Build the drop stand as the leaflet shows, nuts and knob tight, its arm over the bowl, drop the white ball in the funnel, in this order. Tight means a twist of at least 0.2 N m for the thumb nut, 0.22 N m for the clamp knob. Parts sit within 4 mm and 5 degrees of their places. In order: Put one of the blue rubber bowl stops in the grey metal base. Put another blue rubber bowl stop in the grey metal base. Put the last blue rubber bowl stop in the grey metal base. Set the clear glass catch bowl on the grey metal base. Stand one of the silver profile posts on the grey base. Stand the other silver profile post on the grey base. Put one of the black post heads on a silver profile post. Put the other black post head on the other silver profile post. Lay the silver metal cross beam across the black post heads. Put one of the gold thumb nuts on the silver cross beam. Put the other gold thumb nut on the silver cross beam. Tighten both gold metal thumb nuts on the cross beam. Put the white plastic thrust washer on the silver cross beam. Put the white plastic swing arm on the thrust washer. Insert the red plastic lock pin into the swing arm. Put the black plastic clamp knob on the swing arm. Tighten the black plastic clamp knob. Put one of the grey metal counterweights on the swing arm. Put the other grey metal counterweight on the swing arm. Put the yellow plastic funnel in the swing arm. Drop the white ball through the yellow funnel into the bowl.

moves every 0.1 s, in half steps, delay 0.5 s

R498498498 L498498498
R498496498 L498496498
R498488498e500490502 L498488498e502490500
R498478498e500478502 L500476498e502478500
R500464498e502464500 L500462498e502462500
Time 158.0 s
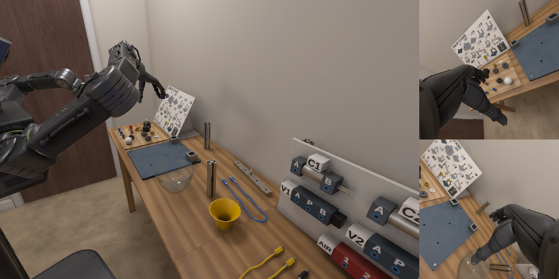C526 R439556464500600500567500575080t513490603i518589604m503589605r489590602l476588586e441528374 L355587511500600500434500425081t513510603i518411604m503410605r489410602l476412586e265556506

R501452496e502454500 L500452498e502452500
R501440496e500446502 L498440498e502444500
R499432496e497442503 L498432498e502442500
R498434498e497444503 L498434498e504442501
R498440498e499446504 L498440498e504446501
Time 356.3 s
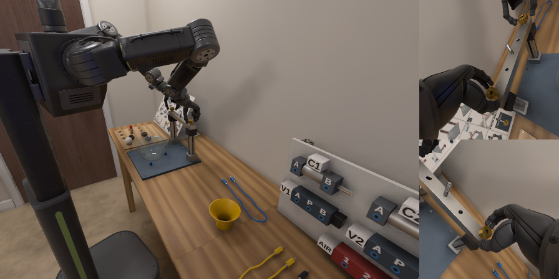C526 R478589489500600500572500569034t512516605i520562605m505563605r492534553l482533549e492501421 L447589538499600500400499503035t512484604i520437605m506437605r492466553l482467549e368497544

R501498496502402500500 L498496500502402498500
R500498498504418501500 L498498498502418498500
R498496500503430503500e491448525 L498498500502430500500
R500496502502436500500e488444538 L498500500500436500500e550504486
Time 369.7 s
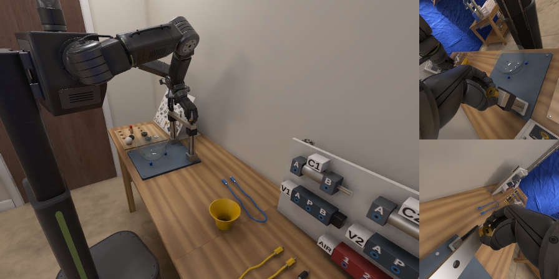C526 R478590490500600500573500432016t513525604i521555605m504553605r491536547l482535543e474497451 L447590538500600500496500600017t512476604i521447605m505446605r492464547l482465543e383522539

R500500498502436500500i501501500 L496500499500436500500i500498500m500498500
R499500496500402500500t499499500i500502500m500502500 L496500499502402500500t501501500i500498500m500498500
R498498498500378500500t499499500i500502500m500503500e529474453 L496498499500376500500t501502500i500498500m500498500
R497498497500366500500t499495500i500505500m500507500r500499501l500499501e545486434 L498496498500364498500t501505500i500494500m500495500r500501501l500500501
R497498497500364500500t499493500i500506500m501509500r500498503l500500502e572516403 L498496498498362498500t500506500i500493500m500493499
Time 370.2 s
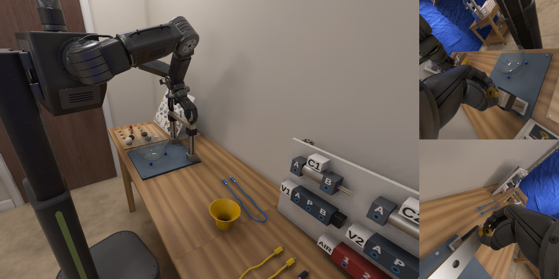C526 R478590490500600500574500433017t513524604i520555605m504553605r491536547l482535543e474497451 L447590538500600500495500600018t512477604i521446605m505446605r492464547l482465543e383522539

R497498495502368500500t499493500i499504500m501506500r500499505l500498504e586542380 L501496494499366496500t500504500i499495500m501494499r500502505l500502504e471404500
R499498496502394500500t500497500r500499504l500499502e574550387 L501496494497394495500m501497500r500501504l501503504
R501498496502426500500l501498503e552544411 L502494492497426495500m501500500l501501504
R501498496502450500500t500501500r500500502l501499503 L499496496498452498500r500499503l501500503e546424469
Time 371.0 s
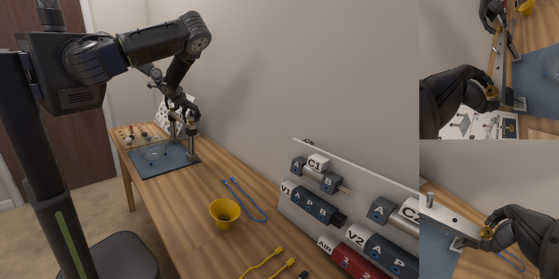C526 R478590490500600499590501543036t512515604i520563605m505563605r492534551l482534546e487496431 L447590539499600501405499533035t512484604i520437605m505436605r492466551l482467546e364505547

R498500498500462500500e517526452 L499500496500460498500r500500501
R498498498500434500500e517536434 L498498500500432498500
R498498500500404500500e518540416 L498498502500402498500r500501501
R501500496500384500500e512530425 L500496500502382498500
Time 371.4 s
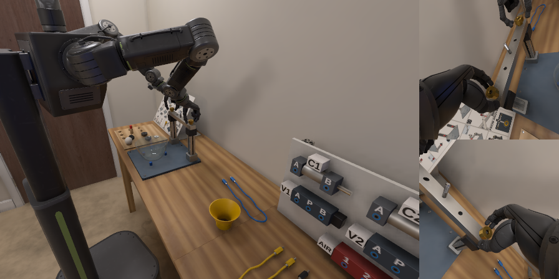C526 R478590490500600499577501564035t513515604i520563605m505563605r492534554l482532549e492501421 L447590539500600500401500510035t512484604i520437605m506437605r492465554l482467549e370495543

R499500496502380502500 L502494500502378498500
R503498497503392503500e491450512 L503498497502392498500e556528486
R505492503506412501500e493460523 L500498498502410498500
R504492509506430499500e502510502 L496500499502428500500
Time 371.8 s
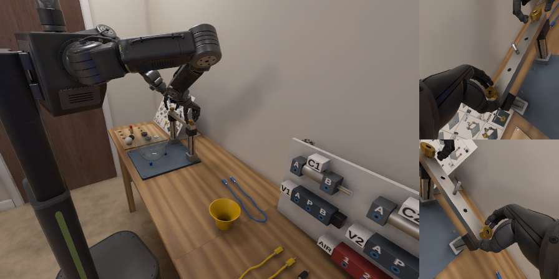C526 R478590490500600499558501581034t513516604i520563605m505563605r492534555l482532550e494505414 L447590538499600499401499485035t512484604i520437605m506437605r492465555l482467550e364502546

R501494506504438499500e508562481 L494500499500436500500e554502479
R498498502502434500500 L497500497500434502500e562486471
R499498496502412502500 L499500496500412502500e586462451
R499498496502398502500 L499498496502400502500e602452434
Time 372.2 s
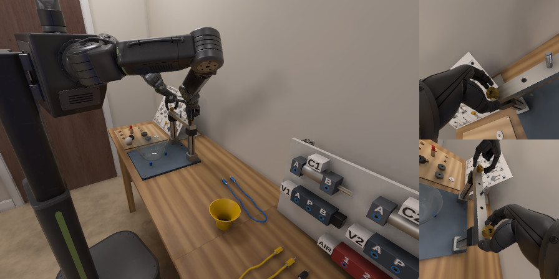C526 R477591488500600497497503600034t513516604i520563605m505563605r492534555l482532550e495505406 L447590538500600499431499428035t512484604i520437605m506437605r492466555l482467550e368510546

R496496499503418503500 L498498498502420500500
R496496501503452503500 L498496500502454500500
hold
hold
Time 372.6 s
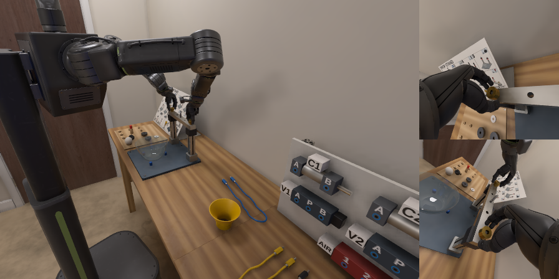C526 R478590490501600499460501591034t513516604i520563605m505563605r492534555l482532550e496510405 L447590539501600499464500407035t512484604i520437605m506437605r492466555l482467550e376511543

hold
Ri500499500 Li500501500
R496500499t500506500i500495500m500494500 L500500500t500495500i500505500m500506500
R496500499500504498500t500510500m500490500 L500502502500504500500t500490500m500510500
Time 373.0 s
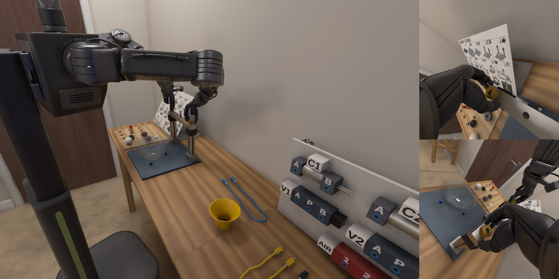C526 R479590489500600500425500566034t513516604i520563605m505563605r492534555l482532550e496519408 L447590538500600500507500400035t512484604i520437605m506437605r492466555l482467550e388505535

R494500499500510498500t500505500i500494500m500495500 L498502502500508500500t500496500i500505500m500505500
R497498497500516500500t500504500i500494500m500495500 L496500499500516500500t500497500i500505500m500505500e496492501
R496498499500530500500t500504499i500497499m500498499 L494498499500530500500t500501500i500501500m500501500
R496498499498546500500t502514496i499494498m500493498r500500498l500501499 L496498499500546500500t501486496i499506498m499507497r500500499l500500499
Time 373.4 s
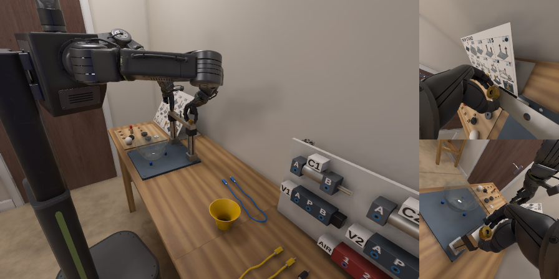C526 R478590490499600500422499562034t513516604i520563605m505563605r492534555l482532550e496519408 L447590538500600500511500401034t512484604i520437605m506437605r492466555l482467550e389505535

R498500500498564500500t503523492i499491497m500490496l501500498 L496498499500562500500t502476491i499510496m499511495r500500497l500500498
R498498500500574500500t504526489i498488496m499488494r500500497l501500498 L496498499500574500500t503473489i498512496m499513494
R496498499500582500500t504528487i498486495m499486493l501500498 L496498499500582500500t502473489i498512496m500513494l501500498e441508536
R495498497500582500500t505530486i498484494m499485493r500500498l500500498e498448502 L496498499500584500500t502471487i498514495m500515493r500500498l501500498e425524543
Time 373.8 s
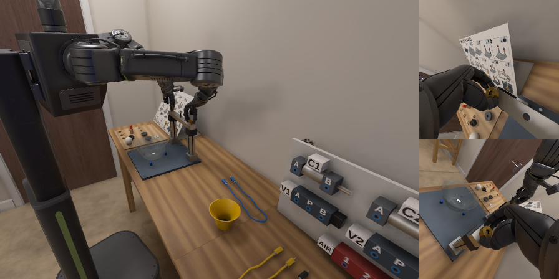C526 R478590489500600500424500565021t513522605i520557606m505556605r492534555l482532550e496519407 L447590538500600500508500400023t512479604i520443605m506444605r492466555l482467550e388504535

R493498496500582500500t505532484i498483493m500484492r500500498l500500498e500488492 L496498499500584498500t502468485i498516494m500517492r500500498e418542546
R492498498502582500500t505530485i498483494m500485493r500500498l500500498e502530480 L496498501500584498500t502467484i498517494r500500498l500500498e415538541
R496498499502588500500t505528487i497485495m499486494r500500498 L498498500498588498500t502469485i498516494r500500498l500500498e423536532
R500498500502606498500t506526489i497487496m498487495r500500498l500501498 L498498500498604500500t501471486i498515495m500516493r500500498e425526526
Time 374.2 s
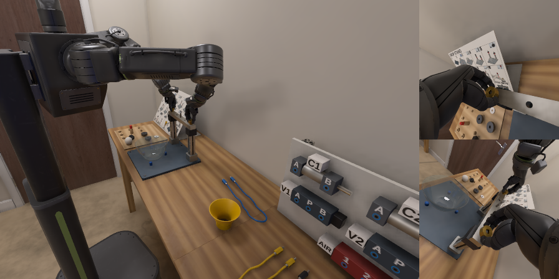C526 R478590489500600499444501583017t512525604i520555605m506555605r492534553l482533548e496515404 L447590538500600500482500402018t513476604i520445605m505445605r492466554l482467548e384502538

R502498502502620498500t506524490i497489496m499488495r500501498 L496498499498618500500t500473488i498513495m500514493r500500498l500499498e436512519
R501496504502614498500t505521492m500489496 L496498499498612498500t500476490i498512496m500513494r499499498e461498510
R500496502502598498500t504520492i499489496m500491496l500501499 L498498500499596496500t500477491i498511497m500513495
R498498500500582498500t503519493i499490497r500501499e493518558 L500498502499580496500t501478491i498510497m500512495l500499499e507476495
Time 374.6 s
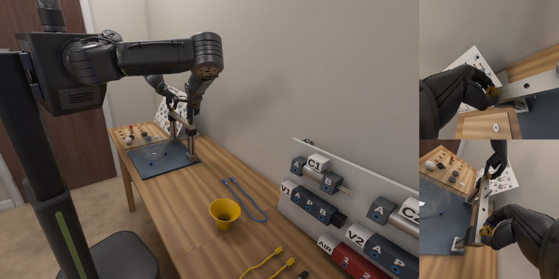C526 R478590489500600499491501600016t511526604i521555605m506554604r492534551l482533546e496510402 L447590538499600500435500424017t514475604i520445605m505446605r492466551l483467546e372506544

R498498498500578498500m499491496e491496568 L502498502500574498500r500499499
R498498498498584500500t504521492e485472589 L502498502502580498500t500479492i498509497m499512495
R498498500498590500500t504522492i498489497m499490496r499501499e471432614 L500496500500588498500t500480492r500499499
R498498500498602500500t505523491i498488496m500489495e454404633 L496496499498602498500
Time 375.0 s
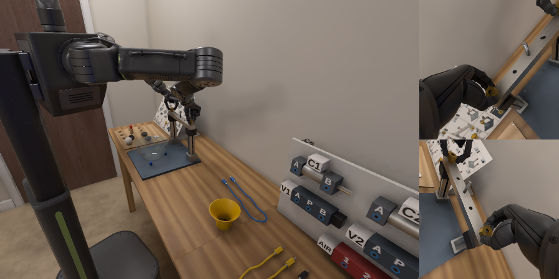C526 R478590489499600499549501587017t513525604i519555605m505554605r492534548l482534544e496518404 L447590538498600500403498474017t513475604i520446605m505445605r492466548l482466544e361508548

R500498500497616497500e431388649 L494496499496618499500
R503498497496632499500e415404645 L497496497496632499500t499477490i499512496m500513494r500499500
R503498497497642497500e408426631 L498498498498642500500t499474488i499514495m500515493
R501496496497634497500t510524490m499488495e418456603 L497496495498632500500t498472487i498516494m500516492e615528453
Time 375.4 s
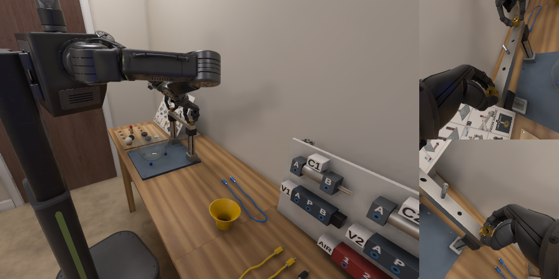C526 R478590489499600501583500556017t512525604i520555605m505554604r492535547l482535543e495519414 L447590538499600501402499519018t513475604i520445605m506445605r492465547l482465543e361508548

R498496498498594498500 L497496495498592500500
Rt515524491i498493498 Lt495473487i497517494
Rt517523491i498492497m499492496 Lt492473487i498517494m499515493
Rt515520492i498490497m499495498 Lt490473488m499513494
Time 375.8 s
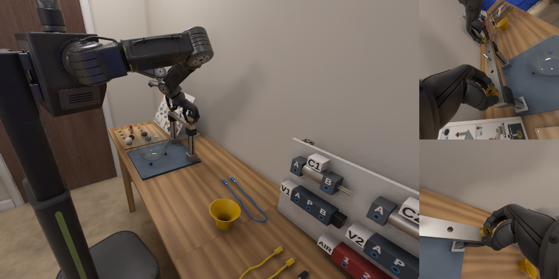C526 R478590490499600501600501499016t509525603i520554604m506554604r491536547l482535543e486503436 L447590539499600501431499572017t515474603i520444605m505445605r492464547l482465543e363523547

Rt514519493m500497499 Lt489474488i499515495m500512494
Rt512517494i498490497 Lt493476490i499513496m500510495
R500498500500502502500t506507498i499495499m500499500 Lt495489497i500506499m501505498
R500496500t499500500i500500499m500501500 Lt500501500i501500500m500500499
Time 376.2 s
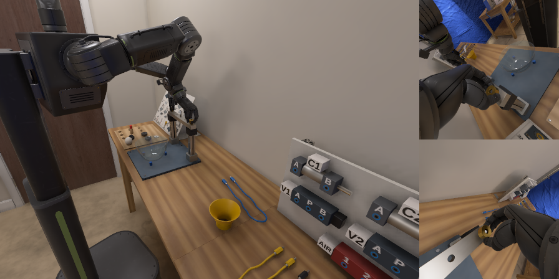C526 R478590490500600501583500444012t506527603i520554604m505550603r491536547l482535543e476497448 L447590539501600500481501598016t520474603i519444605m505447604r492464547l482465543e377526542

Rt500499500i500501500m500502500 Li500499500m500499500
Rt501499500i500502500m500502500 Lt500501500i500498500m500498500
Rt502499500i500502500m500503500 Lt499501500i499498500m500498500
Rt502497500i500504500m500504500 Lt500503500i500496500m500496500
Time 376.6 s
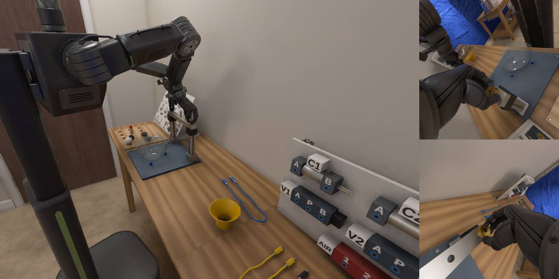C526 R478590489501600501582500443012t509527603i520555605m505549603r491536547l482535543e476498449 L447590539500600500483500599016t520474603i518444605m504448605r492464547l482465543e378526542

Rt504492500i500506500m500508501r500500503l500500502 L498498498t496507500i500495500m501492500r500502502l500501503
Rt505491501i500504501m500508502r500499503l500499503 Lt495506500i501497500m501491500r500502505
Rt504494501r500498506l501498505 Lt494504500m501495500r500501504l500502505
Rt502498501m500503501r500499503 Li501499500m501499500r500500502l500500503
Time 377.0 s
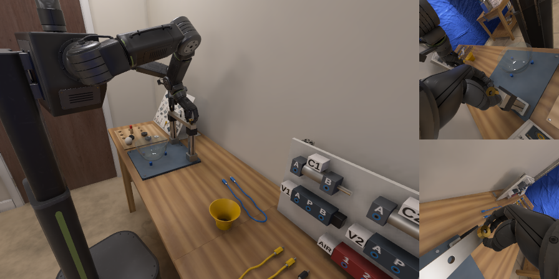C526 R478590489500600501581500442017t506524603i520557605m505552603r491536547l482535543e476497448 L447590538500600500483500599020t520477604i519443605m504445605r492464547l482465543e378526542

R498500498500492500500r500500503l500500502e495498505 L498498498500492500500r500500502l500500502
R498498498500480500500m500501500r500500502l500500501e496490501 L497498497500480500500t498501500l500500501
R498498498500446500500l500500502 L497498497500450500500t499501500l500500501
R498498498500408500500r500500502 L497500497502416500500t499501500r500500502e426484531
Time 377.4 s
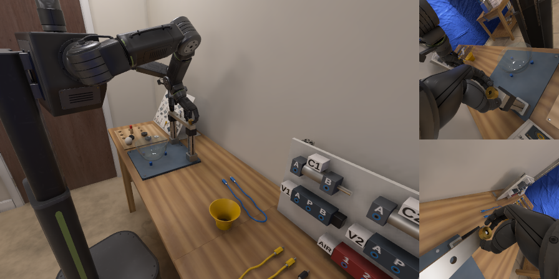C526 R478590490500600500581500442032t511517604i520562605m505560605r491535550l482534545e476498448 L447590539500600500483500599033t516482604i519438605m505437605r492466550l482466545e378526542

R498500498500378500500e532480450 L497498497500388500500t500500501l501500501
R497500497500362500500r500500501e551494425 L498498498500374498500r500500502
R497498495500364500500e571522399 L499496496498376498500
R497500495502372500500e578544380 L501498494499382496500l500500501
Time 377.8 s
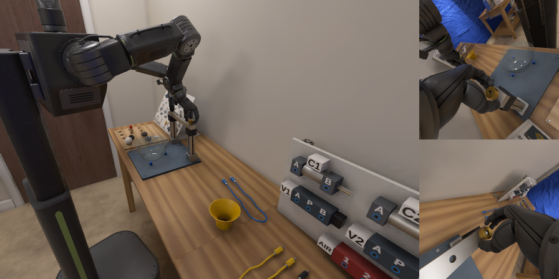C526 R478590490500600500583500445033t512516604i520562606m505562605r491534553l482533548e476497449 L447590539500600500480500598034t514483604i520437605m506437605r492466553l482467548e377526542

R499500496502386500500e573558375 L502496492499396496500
R501498496502408498500e555554391 L501496494499416496500
R503498497502428498500e538544412 L499494496498436498500e556392467
R503498497502442500500e526536428 L495496497498450500500
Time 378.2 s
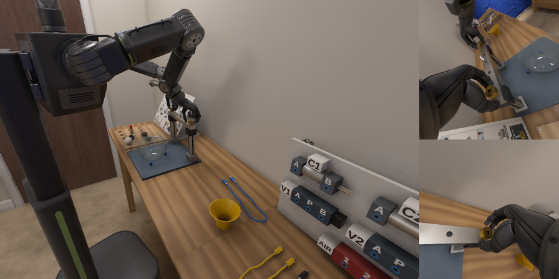C526 R478590490500600500600500500033t512516604i520562606m505562605r491534555l482533550e479493442 L447590539499600501433498574035t513484604i520437605m506437605r492466554l482467549e364522547

R502498498502450500500e520532439 L495498497498454500500
R500498500502452500500e514528446 L495500497498454500500e471544518
R498500500502438500500e512528443 L498498500497458497500e462566522
R497502497500410502500e511524441 L499496504491470496500e461560518
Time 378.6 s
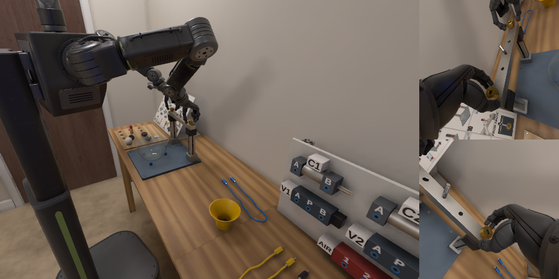C526 R478590490500600499575501566033t512516604i520562606m505562605r491534555l482533550e491500424 L447590538500600501401500517034t513484605i520437605m506437605r492466555l482467550e363506547

R498500498500394502500e506506454 L499496504485482495500
R500498498502404500500 L500498502481490494500e474530509
R500496500504424501500 L498500502481494494500
R500496500504442501500e484434546 L496500501483496494500e479524504
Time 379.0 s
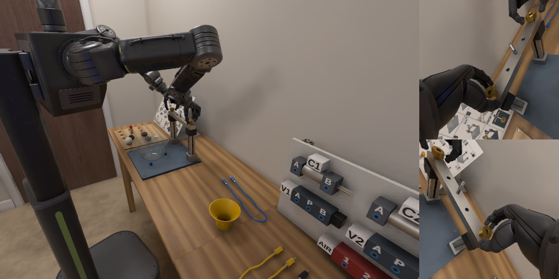C526 R478590490500600500552500585033t512516604i520562606m505562605r491534555l482533550e494505413 L447590538499600500400499491034t513484605i520437605m506437605r492466555l482467550e365501546

R502496502502448500500 L493500503483496494500
R502496502502452498500 L496500501481494494500e481524504
R500496500506462493500 L496500501473492492500
R495498495507474485500e506522483 L498500500466490488500
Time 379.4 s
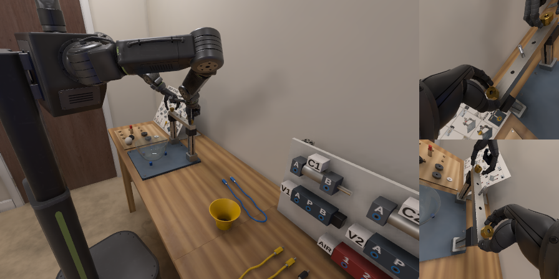C526 R478590489500600499501501600033t512516604i520562606m505562605r491534555l482533550e495507405 L447590538502600492402501480034t513484605i520437605m506437605r492466555l482467550e359508548

R495498493511482476500e502504492 L497498503458488487500
R489500495516486467500e507524479 L495500505456486486500
R486500499519486461500e511556459 L492500507454486486500
R488500499522486458500e511576451 L493502505454486486500
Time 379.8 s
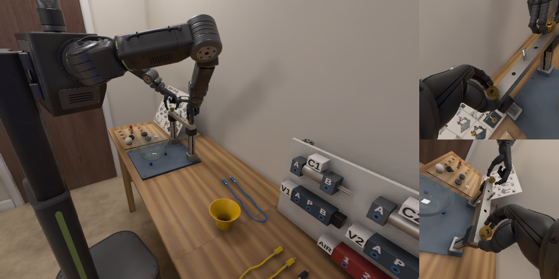C526 R478590490500600499475501597033t512516604i520562606m505562605r491534555l482533550e494499410 L447590539505598483403501477034t513484605i520437605m506437605r492466555l482467550e356512549

R495500497524486454500e508572453 L493502503458486487500
R498500498524486454500 L496500501466490488500
R497500497524486454500
R497502497524486456500 L498502500489496495500
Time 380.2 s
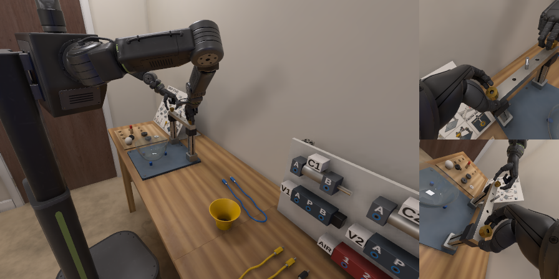C526 R478590489511599505462499592033t512516604i520562606m505562605r491534555l482533550e495503407 L447590539513592463404502471034t513484605i520437605m506437605r492466555l482467550e352517550

R495500497521488462500
R497498497517490469500
R497498497511494480500 L498498498500500500500
hold
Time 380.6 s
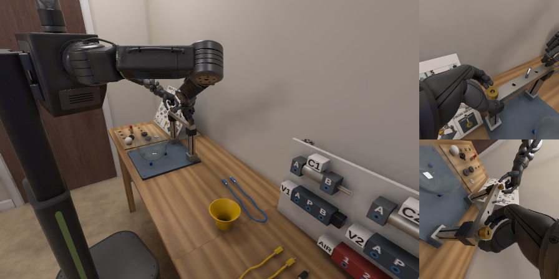C526 R478590490536591520453499589033t512516604i520562606m505562605r491534555l482533550e496514399 L447590539523579442407500463034t513484605i520437605m506437605r492466555l482467550e346528549

hold
hold
hold
hold
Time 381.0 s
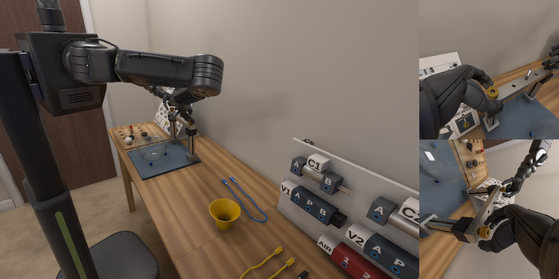C526 R478590490551580531448500585033t512516604i520562606m505562605r491534555l482533550e496522395 L447590539525576440407500462034t513484605i520437605m506437605r492466555l482467550e345531549

hold
L499498496
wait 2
R498498498
hold
L500498498
hold
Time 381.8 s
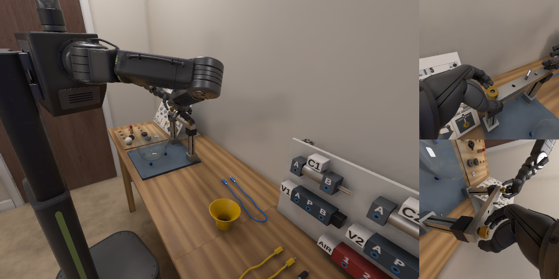C526 R478590490554577534447500585033t512516604i520562606m505562605r491534555l482533550e496523394 L447590539524576440407500463034t513484605i520437605m506437605r492466555l482467550e345530549

R499500496t500505500i499494500m500495500 Lt500495500i500505500m500504500
Rt500511500i499488500m500490500 Lt500489500i500510500m500510500
R497500493t501504500i499497500m500499500 Lt500489500i500511500m500511500
Rt502514496i499493497m500495497r500500499l501500499 Lt500492498i500503499m500503499
R497500495500506500500t503526489i498486494m500490494r500500497l501500498 L498500500500506500500t502479492i499508497m499507496r500500498l500500498
R497500497500518500500t504534483i498480492m500484493 L500500500502518500500t504466483i498515494m499514493
R496498499500530500500t504531485l501500498 L502498500500530500500t504465481i497518493m499516492r500500498l501500498
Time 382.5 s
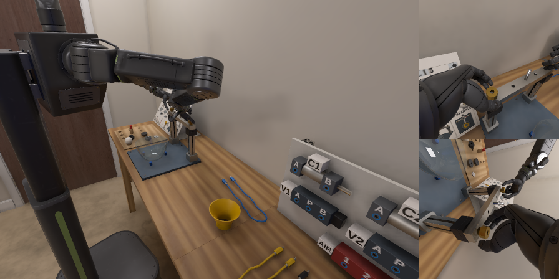C526 R478590490554577534447500585033t512516604i520562606m505562605r491534555l482533550e496523394 L447590539524576440407500463034t513483605i520437605m506437605r492466555l482467550e345530549

R496498501500538500500t504532484i497478492m499483493r500500498l501500498 L502498500500538500500t504465481i497519493m499518492r500500498l501499498
R496498501500540500500r500500498 L504498499500540500500r500500498
R496498501500542500500r500500498l500500498 L504500499500542500500r500500498l500500498
R498498502500542498500t507533483i499480493r500500498l500500498e498518545 L503498497500542500500r500500498l500500498
